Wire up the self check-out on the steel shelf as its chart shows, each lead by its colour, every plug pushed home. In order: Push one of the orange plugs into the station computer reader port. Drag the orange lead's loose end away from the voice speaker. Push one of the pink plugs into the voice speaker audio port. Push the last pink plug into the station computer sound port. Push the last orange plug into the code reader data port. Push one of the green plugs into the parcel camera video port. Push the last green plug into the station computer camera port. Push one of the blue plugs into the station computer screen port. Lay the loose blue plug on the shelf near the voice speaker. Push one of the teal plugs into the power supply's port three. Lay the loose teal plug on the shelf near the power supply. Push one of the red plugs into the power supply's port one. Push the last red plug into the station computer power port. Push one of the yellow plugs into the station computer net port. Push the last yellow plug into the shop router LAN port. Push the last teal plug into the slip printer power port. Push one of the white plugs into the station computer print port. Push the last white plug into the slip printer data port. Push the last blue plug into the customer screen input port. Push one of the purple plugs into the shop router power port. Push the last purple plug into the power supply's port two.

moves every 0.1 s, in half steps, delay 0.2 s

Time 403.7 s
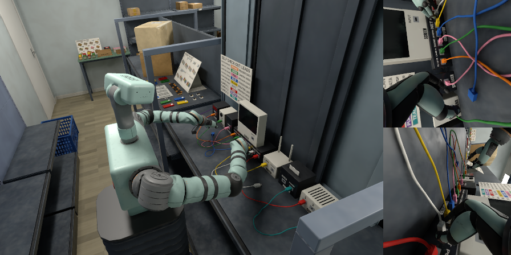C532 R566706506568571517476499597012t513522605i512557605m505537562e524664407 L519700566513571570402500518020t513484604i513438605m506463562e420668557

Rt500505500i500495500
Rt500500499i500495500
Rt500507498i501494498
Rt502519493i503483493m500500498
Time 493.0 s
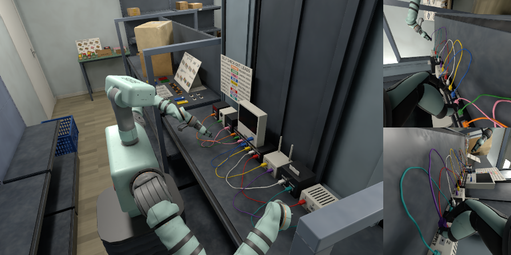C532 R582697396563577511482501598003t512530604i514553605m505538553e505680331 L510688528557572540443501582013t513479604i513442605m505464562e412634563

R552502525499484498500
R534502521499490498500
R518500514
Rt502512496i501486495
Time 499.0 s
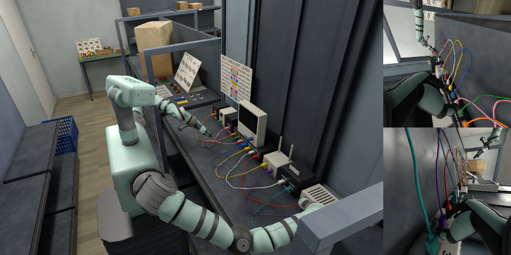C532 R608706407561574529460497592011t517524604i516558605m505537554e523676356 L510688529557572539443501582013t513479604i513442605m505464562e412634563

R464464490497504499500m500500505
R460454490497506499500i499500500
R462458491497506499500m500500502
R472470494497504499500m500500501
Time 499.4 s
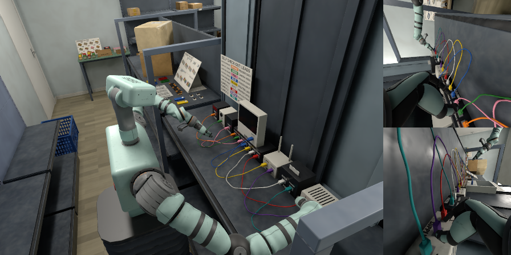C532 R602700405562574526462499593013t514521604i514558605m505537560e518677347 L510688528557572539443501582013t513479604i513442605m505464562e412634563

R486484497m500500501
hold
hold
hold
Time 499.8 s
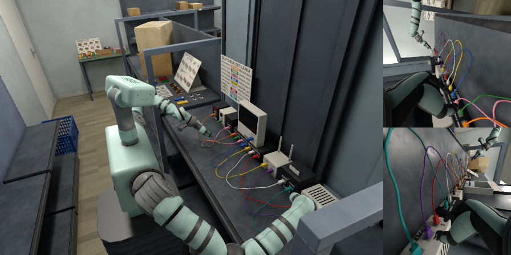C532 R597695404564573523465501594013t513521604i513558605m505537562e517677343 L510688528557572539443501582013t513479604i513442605m505464562e412634563

R507504502
R517514504501500497500
R524524508
R527530509502500495500
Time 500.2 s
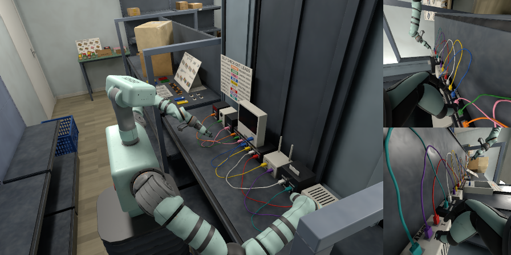C532 R599697404564573524465500593013t513521604i513558605m505537562e517677346 L510688528557572539443501582013t513479604i513442605m505464562e412634563

R519530506
R512526504
R507518502
R503512501
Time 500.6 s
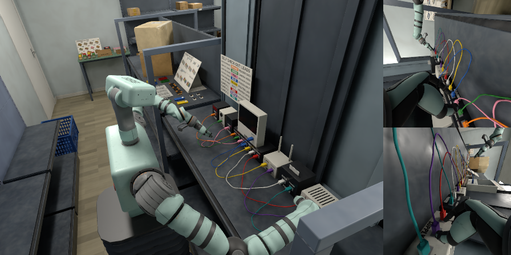C532 R605704406565571525464500593013t513521604i513558605m505537562e519679351 L510688529557572539443501582013t513479604i513442605m505464562e412634563

hold
hold
Rt500502500i500498500
Rt500504500i500496500
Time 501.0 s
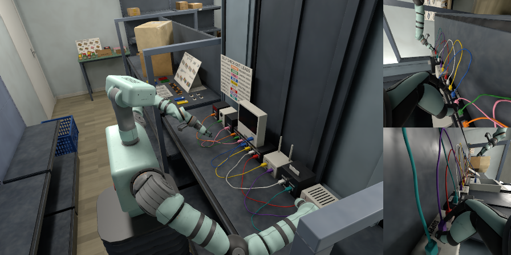C532 R605706406565571525464500593013t513521604i513558605m505537562e519680352 L510688529557572539443501582013t513479604i513442605m505464562e412634563

Rt499504500i500495500
Rt499503500i500495500
Rt499503500i500495500
Rt500503500i500495500
Ri500500499
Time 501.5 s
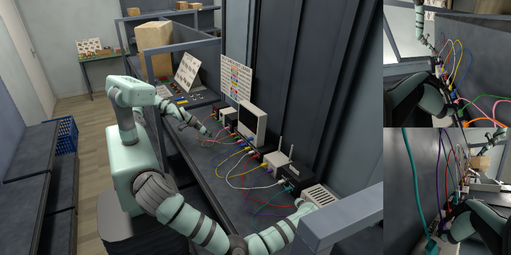C532 R605706406565571525464500593007t513525604i513553605m505537562e519680352 L510688529557572539443501582013t513479604i513442605m505464562e412634563

Rt501504499i501494498
Rt501516495i503482493m500500498
Rt503526489i505472487m500500497
Rt503529486i506470484
Rm500500497
hold
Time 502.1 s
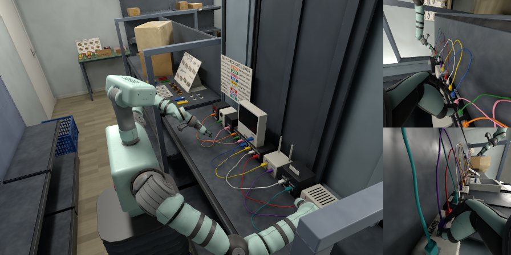C532 R605706407565571525464500593003t513527604i513550605m505537560e519680352 L510688529557572539443501582013t513479604i513442605m505464562e412634563

Rm500500497
hold
hold
Rt504528486m500500498
hold
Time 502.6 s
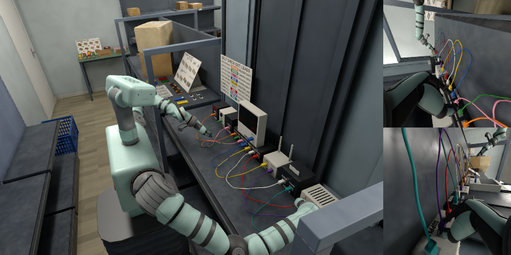C532 R605706407565571525464500593003t513528604i513550605m505537556e519680352 L510688529557572539443501582013t513479604i513442605m505464562e412634563

hold
R502498499m500500498
R507498502500498500500
R514498503
R519498504500498500500m500501499
R520498503
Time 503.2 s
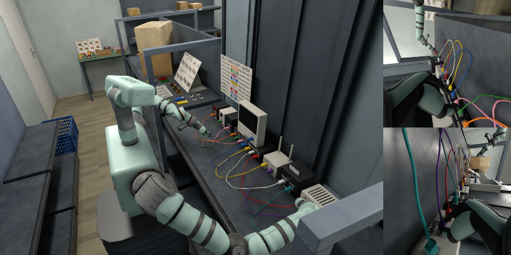C532 R606706407565572526463500593002t515529604i514550605m505537554e520679354 L509688528558572539443501582013t513479604i513442605m505464562e412634563

R520498501
R520500501
R520500501
R516500502
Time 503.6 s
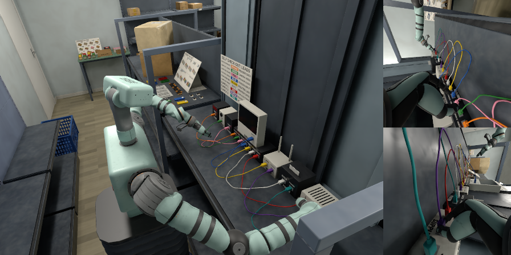C532 R607706407565572526463500593002t517529603i514551605m505538553e522677356 L509688528558571539443501582013t513479604i513442605m505464562e412634563

R517500504
hold
hold
hold
R511500502t499514495i502483494
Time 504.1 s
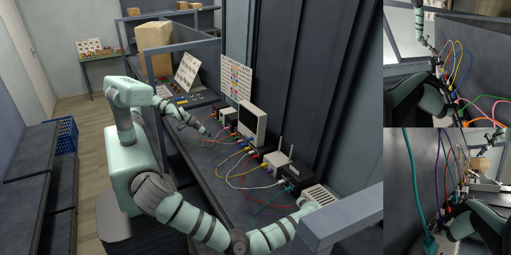C532 R607706407565572526463500593002t518530603i514551605m505538553e522677356 L509688528558571540443501582013t513479604i513442605m505464562e412634563

R509500501t499500500i500500501
R509502501t500499500i500501500
Rt500498500i500501500
Rt500498500i500501499
Rt500498500i500502499
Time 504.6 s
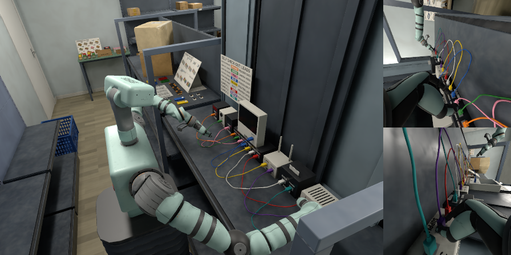C532 R608706407565572526463500593005t518528604i514554606m505538553e522677356 L510688529557572540443501582013t513479604i513442605m505464562e412634563

Rt498494500i500505499m500499503
R497496497t496494501i499505500m500500505
R492494497t496495501i499503500m500500505
R488490496t496498501m500500505
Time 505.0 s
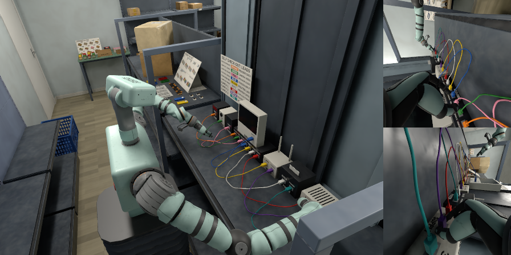C532 R608706407565572526463500593010t517524604i514557605m505537554e522678355 L510688529557572539443501582013t513479604i513442605m505464562e412634563

R483484494i500499500m500499504
R475478490i500499500m500499503
R467466487m500500502
R465456486500502500500m500500502
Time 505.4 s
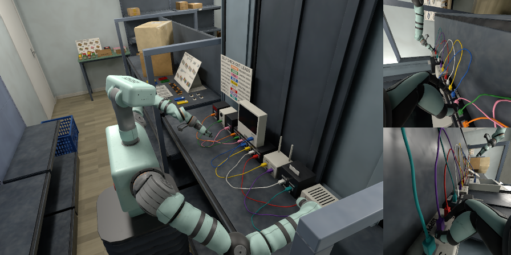C532 R605704406565572526463500593014t513521605i513559605m506537560e519679351 L510688529557572539443501582013t513479604i513442605m505464562e412634563

R470460488
R477470491
R488482496
hold
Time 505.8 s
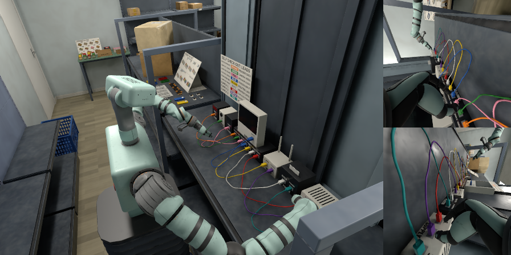C532 R599696403566571525464501593014t513521605i513558605m506537562e516678344 L510688528557572539443501582013t513479604i513442605m505464562e412634563

hold
hold
hold
hold
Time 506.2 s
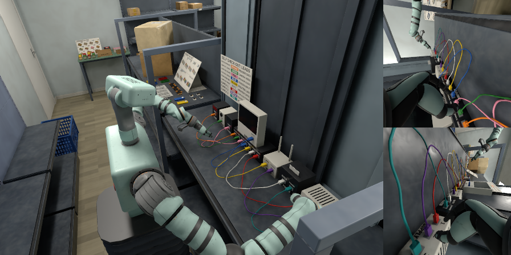C532 R598695403565572525464500593014t513521605i513558605m506536563e516678343 L510688529557572539443501582013t513479604i513442605m505464562e412634563

R497496499
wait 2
R489490498
R478484493
R463478486
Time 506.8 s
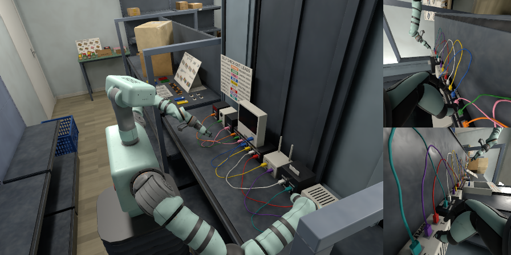C532 R597694403565572525464500593014t513521605i513558605m506536563e516677343 L510688529557572539443501582013t513479604i513442605m505464562e412634563

R450474481
R440474478
R435474476
R438476477
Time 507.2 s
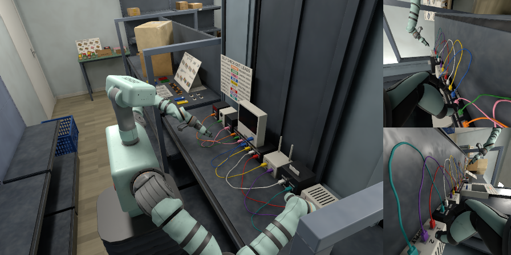C532 R588690399566571525464501593014t513521605i513558605m506536563e510677334 L510688528557572539443501582013t513479604i513442605m505464562e412634563

R445478480
R460482485501500502500
R473488491
R485494495
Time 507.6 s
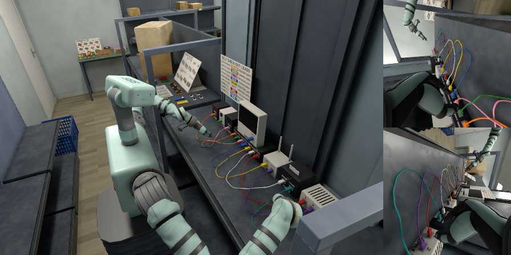C532 R576686395566571524465500594014t513521605i513558605m506536563e502675325 L510688528557572539443501582013t513479604i513442605m505464562e412634563

hold
hold
hold
hold
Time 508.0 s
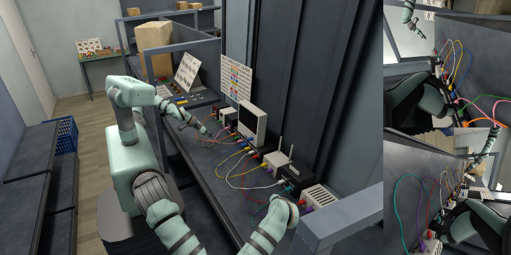C532 R575685395565572525465500594014t513521605i513558605m506536563e501675324 L510688528557572539443501582013t513479604i513442605m505464562e412634563

hold
hold
hold
hold
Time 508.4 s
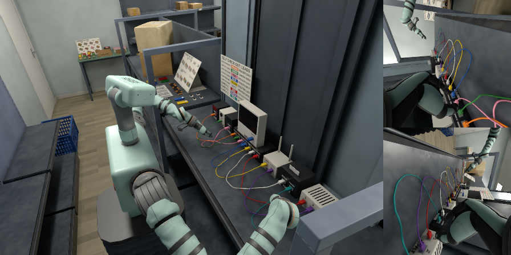C532 R575685395565572525464500593014t513521605i513558605m506536563e501675324 L510688528557572539443501582013t513479604i513442605m505464562e412634563

hold
hold
hold
hold
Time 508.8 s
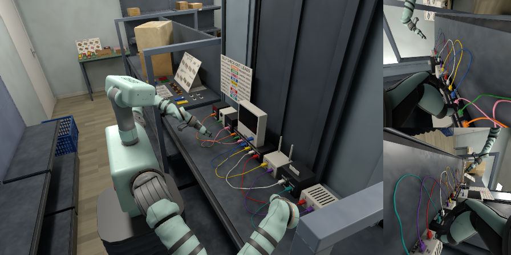C532 R575685395565572525464500593014t513521605i513558605m506536563e501675324 L510688528557572539443501582013t513479604i513442605m505464562e412634563

done
